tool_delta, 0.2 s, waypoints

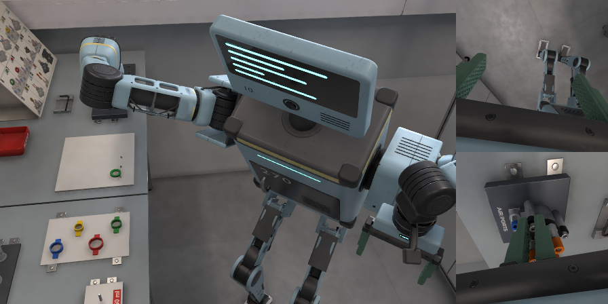R -396 865 1264, -13 98 16, -95 -8 -30, 8. L 339 707 484, 0 100 0, -85 0 53, 110. Base. Camera 951, 2 66 75, 100 -3 0

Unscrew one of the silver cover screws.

R499498500500500444492 L500500500 B500500500
